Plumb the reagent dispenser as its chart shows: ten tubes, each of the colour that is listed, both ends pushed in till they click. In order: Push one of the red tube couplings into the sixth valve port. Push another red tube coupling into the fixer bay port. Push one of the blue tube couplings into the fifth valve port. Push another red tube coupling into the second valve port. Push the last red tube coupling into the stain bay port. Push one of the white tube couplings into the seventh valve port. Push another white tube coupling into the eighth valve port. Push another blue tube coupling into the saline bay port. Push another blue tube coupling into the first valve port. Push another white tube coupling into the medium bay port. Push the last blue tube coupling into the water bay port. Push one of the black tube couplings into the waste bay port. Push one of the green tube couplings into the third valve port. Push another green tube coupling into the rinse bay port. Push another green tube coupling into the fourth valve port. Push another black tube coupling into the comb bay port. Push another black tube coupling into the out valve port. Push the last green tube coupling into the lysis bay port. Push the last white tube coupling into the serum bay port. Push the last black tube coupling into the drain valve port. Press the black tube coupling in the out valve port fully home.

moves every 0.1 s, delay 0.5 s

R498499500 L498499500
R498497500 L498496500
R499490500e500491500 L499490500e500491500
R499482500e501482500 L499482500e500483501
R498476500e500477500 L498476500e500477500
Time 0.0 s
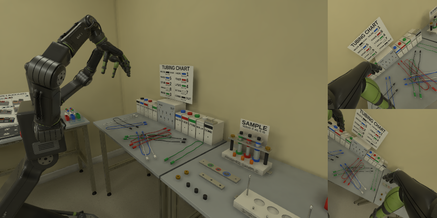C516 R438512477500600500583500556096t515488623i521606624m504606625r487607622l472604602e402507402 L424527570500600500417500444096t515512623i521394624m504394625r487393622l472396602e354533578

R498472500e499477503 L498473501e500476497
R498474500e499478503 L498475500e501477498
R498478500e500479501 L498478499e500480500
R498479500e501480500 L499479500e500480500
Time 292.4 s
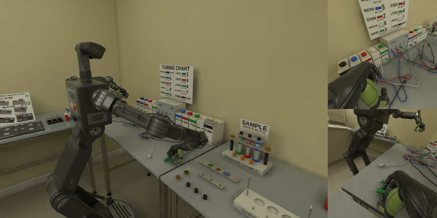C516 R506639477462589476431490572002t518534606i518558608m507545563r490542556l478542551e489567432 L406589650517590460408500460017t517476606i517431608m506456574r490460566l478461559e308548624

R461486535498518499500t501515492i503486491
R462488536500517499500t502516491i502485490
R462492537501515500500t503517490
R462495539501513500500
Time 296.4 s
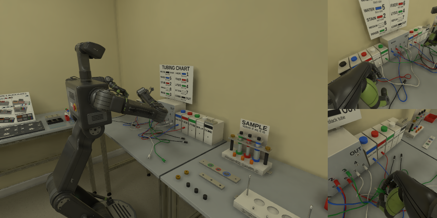C516 R481609591494583556578539451002t518534606i518557608m507546562r490543555l478542550e488579509 L406589650517590460408500460017t517476606i517431608m506456574r490460566l478461559e308548624

R507503504
R502500500t502514492i503486491
Rt501510495i501490494
Rt501507497i501493496
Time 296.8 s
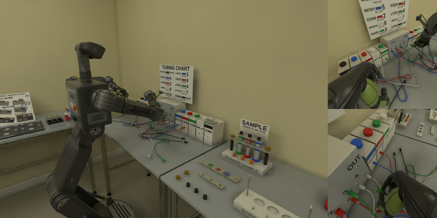C516 R494618602507582557560542432002t518534606i518557608m507546562r490543555l478542550e482579518 L406589650517590460408500460017t517476606i517431608m506456574r490460566l478461559e308548624

hold
hold
R506500503499498502500
R513501507498495503500
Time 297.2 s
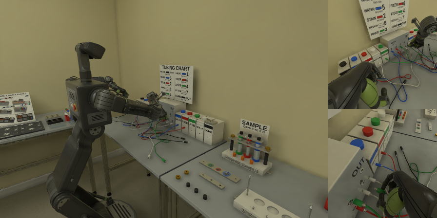C516 R497620604511582557557542429002t518534606i518557608m507546562r490543555l478542550e481579519 L406589650517590460408500460017t517476606i517431608m506456574r490460566l478461559e308548624

R516501509498494503500
R515501508498495503500
R509501504499497502500
hold
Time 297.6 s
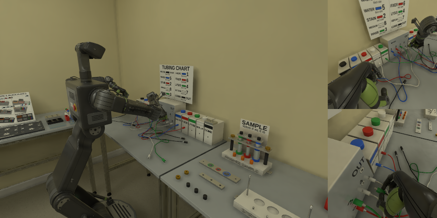C516 R498620604510582557557542429002t518534606i519557608m507546562r490543555l478542550e481578520 L406589650517590460408500460017t517476606i517431608m506456574r490460566l478461559e308548624

hold
R500498497500500500500
hold
hold
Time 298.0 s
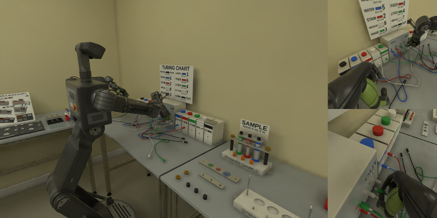C516 R504621608502584554560542432002t518534606i519557608m507546562r490543555l478542550e480575523 L406589650517590460408500460017t517476606i517431608m506456574r490460566l478461559e308548624

R502499500
R503499501500501500500
R504499502
R504499503
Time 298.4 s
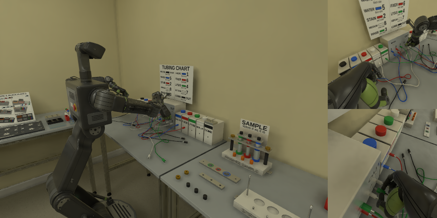C516 R504621608502584554561542433002t518534606i519557608m507546562r490543555l478542550e480575523 L406589650517590460408500460017t517476606i517431608m506456574r490460566l478461559e308548624

R504499502e497493508
R503498502e498492506
R504497501500500500500i501491495e499491506
R505496501t501509496i502490494e499491505
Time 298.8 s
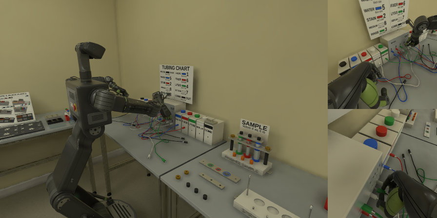C516 R505621609502584554560542432002t518535606i519557608m507546562r490543555l478542550e479574524 L406589650517590460408500460017t517476606i517431608m506456574r490460566l478461559e308548624

R504497501t501511495i502488493
Rt502513493i503487491
Rt502514492i503485490
Rt503515491i504484489
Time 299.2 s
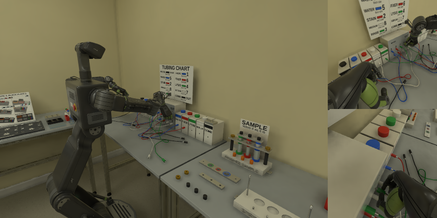C516 R506621610502584554560542432002t518535606i518557608m507546562r490543555l478542550e479572526 L406589650517590460408500460017t517476606i517431608m506456574r490460566l478461559e308548624

Rt503516491
R502496501
R503496501e499493504
R505496503e498490506
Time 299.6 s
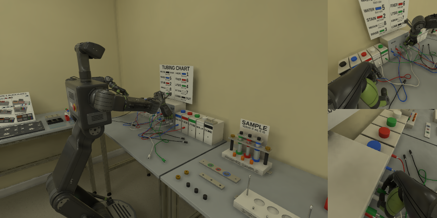C516 R507621610502584554560542432002t517535606i518558608m507546562r490543555l478542550e479571527 L406589650517590460408500460017t517476606i517431608m506456574r490460566l478461559e308548624

R507496504e496491508
R506498504e496492505
R504499502
hold
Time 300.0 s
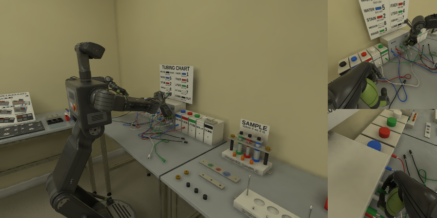C516 R507621611502585553559542432002t517535606i518558608m507546562r490543555l478542550e479570527 L406589650517590460408500460017t517476606i517431608m506456574r490460566l478461559e308548624

hold
R502498500
R501498498e503495499
R499498497
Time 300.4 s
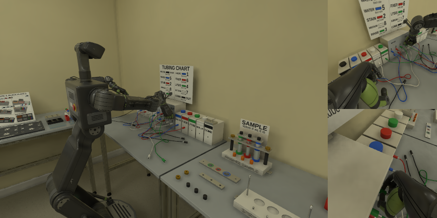C516 R508621612502585553559542432001t516535606i518558608m507546562r490543555l478542550e478567528 L405589650517590460408500460017t517476606i517431608m506456574r490460566l478461559e309548624

R498498496
R497498496
Rt503512494i503487491
Ri503486491
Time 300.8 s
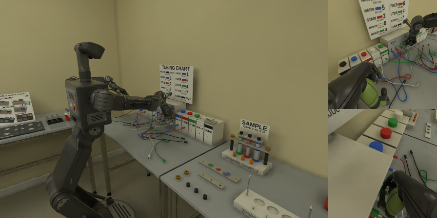C516 R508621611502584554560542432001t516535606i518558608m507546562r490543555l478542550e479567528 L406589650517590460408500460017t517476606i517431608m506456574r490460566l478461559e309548624

Rt503514492i504485489
Rt502512494i503488492 L500499498
R500498499t500504498i501496498 L501502501500497500500
R502498500t500499500i500501500 L501504504500492500500
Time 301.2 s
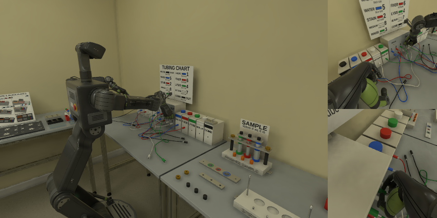C516 R508621611502584554560542432002t518535606i518557608m507546562r490543555l478542550e480566527 L406589650517590460408500460017t517476606i517431608m506456574r490460566l478461559e308547624

Rt500496501i500503500 L502507506500485500500
Rt500494502i499505500 L504509507500479500500
Rt499489501i498512499m500499505r500498504l501498503 L504511508500476500500
R500498497t499493500i499510499m500499506r500499503l501497504 L503510508501475500500
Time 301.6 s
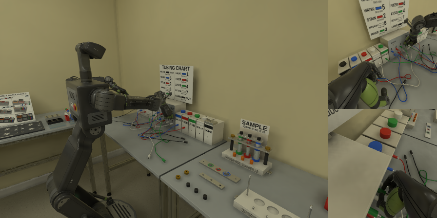C516 R508621611502584554560542432002t518535606i518557608m507546562r490543555l478542550e480566527 L406590651518590460409500459017t517476606i517431608m506456574r490460566l478461559e308548624

R500492492i499505499m500498508r500498507l500499504 L502509507501475500500
R500483486t500500499m499499507r500499504l500499502 L502509506500475500500
R500474474l501499505 L503509506500475500500
R502470463500499500500m500500503r500500502 L503509507500475500500
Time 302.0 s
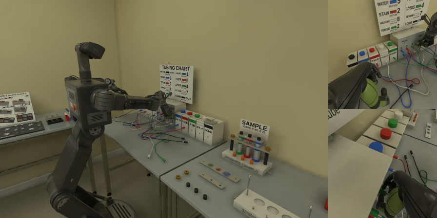C516 R508621611502584554560542432012t518528608i517564608m507545563r490542556l478542551e479566527 L408594654528590466424500435017t517476606i517431608m506456574r490460566l478461559e306544622

R505472456499494499500r500500502 L504509507501475500500
R506476454498488498500r500500502 L504510508501475500500
R506481454498485497500r500500502l500500501e523490452 L503510509500475500500
R506485454498483497500r500500502 L502510509500475500500
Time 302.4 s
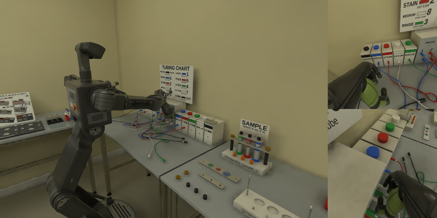C516 R508614606502584554560542432017t517524607i517569607m506543573r490540562l478539556e485565521 L409599659538590479453499412017t517476606i517431608m506456574r490460566l478461559e307544622

R506488455497482497500 L502510508501475500500
R506489457498481496500 L503509506501478500500
R507489457499481496500 L502507505500484500500
R507490457499481496500 L502505503500490500500
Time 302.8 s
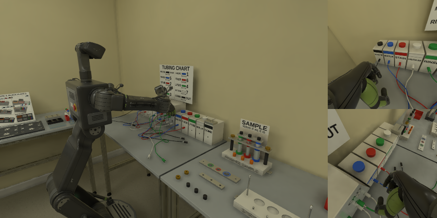C516 R511604587497585552570539441017t517524607i517569607m506543574r490540565l479539559e497562501 L411604663543590494488499401017t517476606i517431608m506456574r490460566l478461559e311554626

R505491458499481495500 L501502501500495501500
R504492460499481495500
R505492461499481496500
R505492461500481496500e489491451
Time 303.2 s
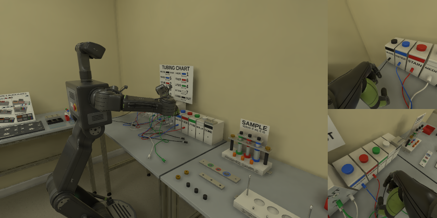C516 R513599568488587548586533462017t517524607i517569607m506543574r490540566l479539560e502560478 L412608667543590508519500402017t517476606i517431608m506456574r490460566l478461559e319566629

R506493462501481495500
R506493463501480495500
R506494464501480495500
R506494465502480496500
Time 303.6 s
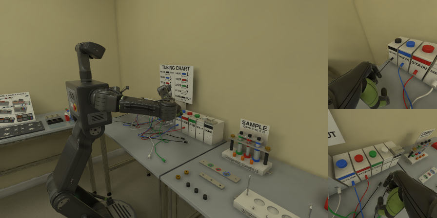C516 R515596550482589542596526488017t517524607i517569607m506543574r490540566l479539560e500558456 L412609668542590510523500403017t517476606i517431608m506456574r490460566l478461559e321568629

R505495466502480496500
R505495466503480495500
R505495467503480496500
R505495468503480496500
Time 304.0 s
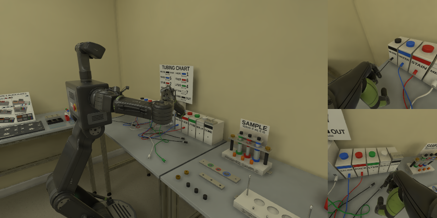C516 R518593532476590537596517520017t517524607i517569607m506543574r490540566l479539560e493554436 L412609668542590510523500403017t517476606i517431608m506456574r490460566l478461559e321568629

R505495470503479496500
R506494472503479496500
R504495476504480496500
R502496480504481497500
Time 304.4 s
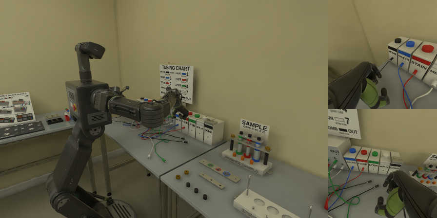C516 R520592520472590533589511545017t517524607i517569607m506543574r490540566l479539560e483551421 L412609668542590510523500403017t517476606i517431608m506456574r490460566l478461559e321568629

R500497487503485498500
R499498493502490499500
R499499498501495499500
hold
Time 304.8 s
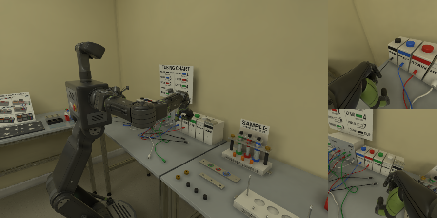C516 R522590508468590529571504570017t517524607i517569607m506543574r490540566l479539560e476549415 L412609668542590510523500403017t517476606i517431608m506456574r490460566l478461559e321568629

R499499499500500500500
hold
hold
R499499500
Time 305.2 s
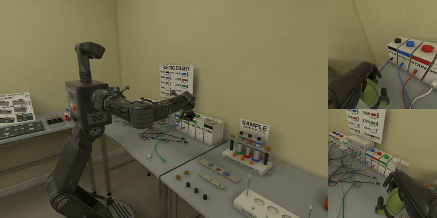C516 R522589504465590526559499581017t517524607i517569607m506543574r490540566l479539560e476549415 L412609668542590510523500403017t517476606i517431608m506456574r490460566l478461559e321568629

L499500500
R498499501 L499500501
hold
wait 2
B500498498
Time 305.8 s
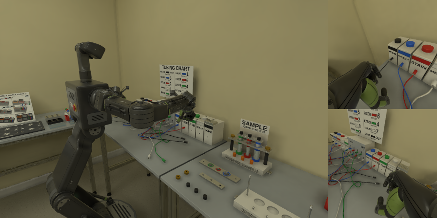C516 R522589504465590526559500581017t517524607i517569607m506543574r490540566l479539560e476549415 L412609667542590510523500403017t517476606i517431608m506456574r490460566l478461559e321568629

B499492494
B499484487
B498475480
L502496495501500500500 B497467474
R502501495 L502497496 B497460469
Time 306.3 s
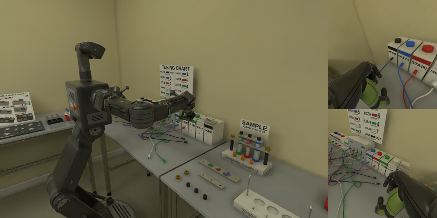C516 R522589504465590526559500580017t517524607i517569607m506543574r490540566l479539560e476549414 L412609668542590510523500403017t517476606i517431608m506456574r490460566l478461559e322568629

B496453463
B495448459
B494444455
B494441453
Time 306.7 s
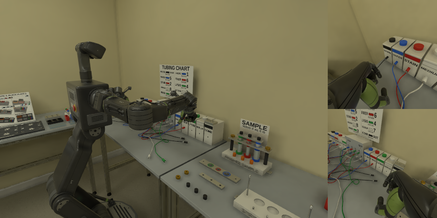C516 R526589491466590528563500578017t517524607i517569607m506543574r490540566l479539560e476549401 L424609660543590508519500402017t517476606i517431608m506456574r490460566l478461559e334568624

B494438451
B494437450
B493438450
B493440452
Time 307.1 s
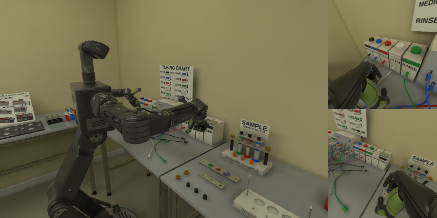C516 R534589457470590531571500570017t517524607i517569607m506543574r490540566l479539560e474549371 L452609636544590503507500400017t517476606i517431608m506456574r490460566l478461559e359568610

B494443455
B495447458
B496452461
B496458466
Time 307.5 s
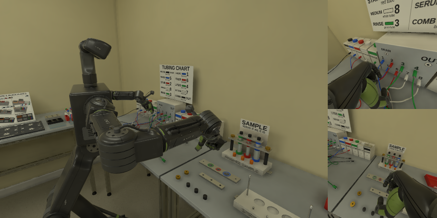C516 R539589411475590536581500559017t517524607i517569607m506543574r490540566l479539560e466549336 L484609601543590497492500400017t517476606i517431608m506456574r490460566l478461559e388568589

B497465472
B498473479
B499481485
B499489492
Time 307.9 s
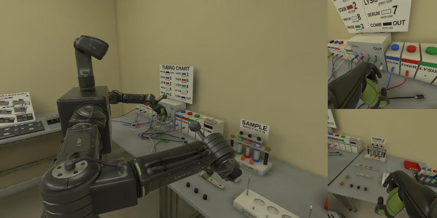C516 R536590369480590539588499547017t517524607i517569607m506543574r490540566l479539560e455549306 L508609565543590491479501402017t517476606i517431608m506456574r490460566l478461559e411568567

hold
hold
hold
hold
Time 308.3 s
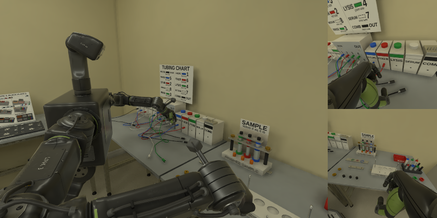C516 R532590345483590541592499540017t517524607i517569607m506543574r490540566l479539560e447549291 L519608542542590488471501404017t517476606i517431608m506456574r490460566l478461559e421568554

hold
hold
hold
hold
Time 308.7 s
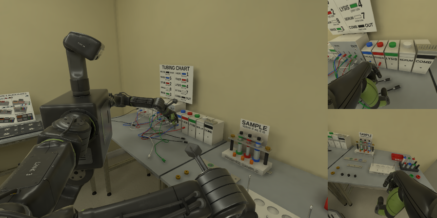C516 R532589344483590540592499539017t517524607i517569607m506543574r490540566l479539560e447549290 L520609541542590487471500404017t517476606i517431608m506456574r490460566l478461559e422568553

hold
L501507502
L503517503
L506529504500499500500
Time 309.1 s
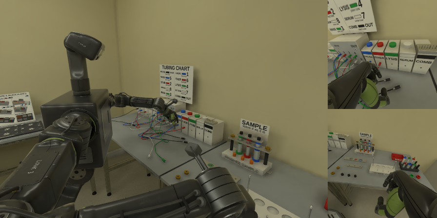C516 R532589343483590540592500539017t517524607i517569607m506543574r490540566l479539560e447549290 L520609540542590487471500404017t517476606i517431608m506456574r490460566l478461559e422568553

L508537505
L511540503
L513537501
L510528499
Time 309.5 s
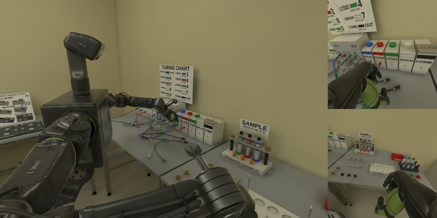C516 R532589343483590540592500539017t517524607i517569607m506543574r490540566l479539560e447549290 L521611541542590487470500404017t517476606i517431608m506456574r490460566l478461559e423570553

L506517498
L503507499
hold
hold
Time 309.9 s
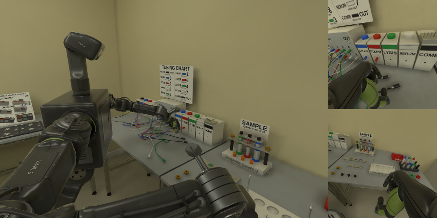C516 R532589343483590540592500539017t517524607i517569607m506543574r490540566l479539560e447549290 L526627542542590487471500404017t517476606i517431608m506456574r490460566l478461559e426579549

hold
hold
L508510498500502500500
L516521496500505500500
